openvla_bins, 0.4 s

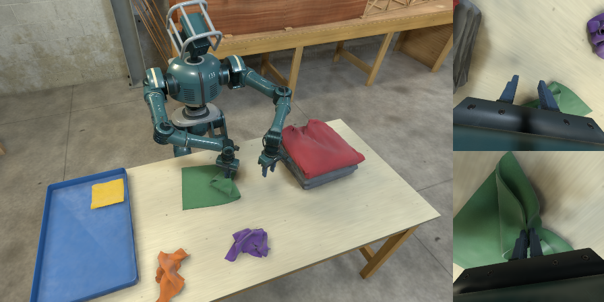R 5 129 1434, 0 71 70, 94 23 -24, 7. L 197 98 1288, 0 72 70, -78 43 -44, 40. Base. Camera 1938, 0 -71 -70

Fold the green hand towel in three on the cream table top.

135 135 131 128 128 128 65 128 128 128 128 128 128 94 128 128 128
